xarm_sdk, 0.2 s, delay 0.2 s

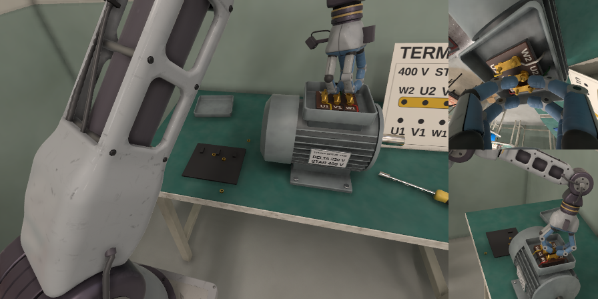R 826 -345 233, -30 -20 -93, 88 -44 -19, 13, tips 18 -15 131, 18 15 130, -18 14 130, -18 -14 130. Base. Camera 275 -215 535, 70 23 -68, 25 -96 -7
arm.set_servo_cartesian([825.6, -344.6, 233.5, -168.4, 18.0, 67.1])
arm.set_gripper_position(91)
arm.move_thumb(18.2, -14.7, 130.9)
arm.move_index(18.4, 14.8, 130.3)
arm.move_middle(-18.4, 14.1, 130.0)
arm.move_ring(-18.4, -13.6, 130.1)
base.move(0.0, 0.0, 0.0)

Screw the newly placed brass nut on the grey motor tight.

arm.set_servo_cartesian([838.5, -344.7, 233.3, -168.2, 17.4, 109.1])
arm.set_gripper_position(92)
arm.move_thumb(18.2, -15.5, 131.1)
arm.move_index(18.4, 14.7, 130.8)
arm.move_middle(-18.4, 14.4, 130.2)
arm.move_ring(-18.4, -13.6, 129.9)
base.move(0.1, 0.0, 0.0)
